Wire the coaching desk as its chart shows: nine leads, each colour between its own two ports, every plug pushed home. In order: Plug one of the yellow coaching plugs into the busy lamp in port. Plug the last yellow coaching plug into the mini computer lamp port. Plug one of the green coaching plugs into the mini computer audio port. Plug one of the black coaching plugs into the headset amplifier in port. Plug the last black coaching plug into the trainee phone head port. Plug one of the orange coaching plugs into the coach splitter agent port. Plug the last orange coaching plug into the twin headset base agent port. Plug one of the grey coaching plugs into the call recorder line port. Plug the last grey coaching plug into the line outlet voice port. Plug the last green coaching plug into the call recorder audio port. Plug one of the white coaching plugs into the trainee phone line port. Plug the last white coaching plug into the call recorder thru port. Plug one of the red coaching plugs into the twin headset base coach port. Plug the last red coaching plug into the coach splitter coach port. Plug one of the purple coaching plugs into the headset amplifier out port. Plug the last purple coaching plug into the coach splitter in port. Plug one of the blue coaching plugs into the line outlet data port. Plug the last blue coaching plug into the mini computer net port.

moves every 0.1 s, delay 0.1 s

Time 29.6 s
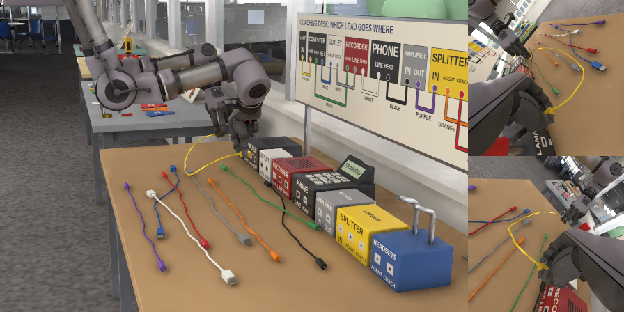C515 R506595621513599505468500595010t514535624i522560625m505559626r488543556l472540551e432548584 L488600695515599504475500597010t514466624i521442626m505441625r488457555l472460551e405548686

L510527513500496499500
L513520513500497500500
L515512510501498500500
L514506505
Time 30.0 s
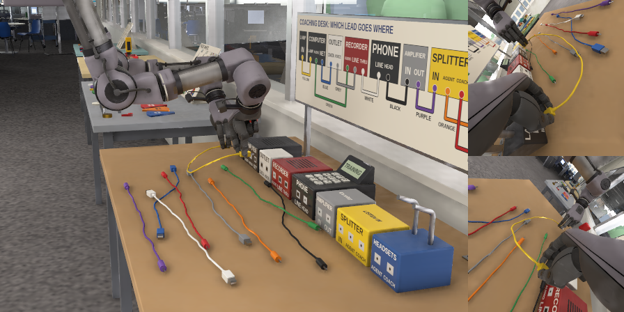C515 R506595621514599505468500595010t514535624i522560625m505559626r488543556l472540551e432548584 L492610700515599505470500595010t514466624i521442626m505441625r488457555l472460551e409546690

L510503503
L507501502
L505500502
L504500501
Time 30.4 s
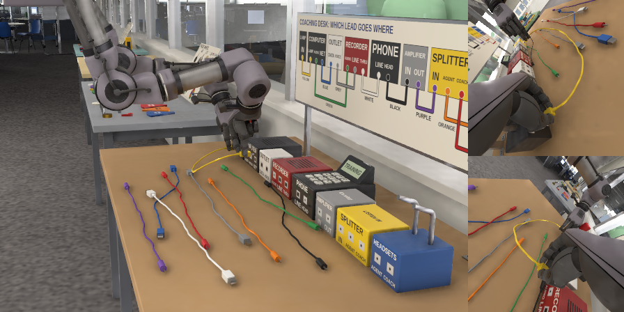C515 R506595621514599505468500595010t514535624i522560625m505559626r488543556l472540551e432548584 L497611702516599505469500595010t514466624i521442626m505441625r488457555l472460551e414543691

Rt505532485 L504500501
L504500501
L505499501500501500500
L506499502500503500500
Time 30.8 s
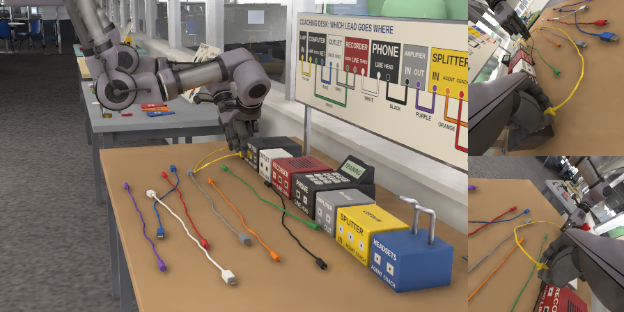C515 R506595621513599505468500595010t515535624i522560625m505559626r488543556l472540551e432548584 L498611702515599505469500595010t514466624i521442626m505441625r488457555l472460551e416542692

L507499502500503500500
L506498502500502499500
hold
hold
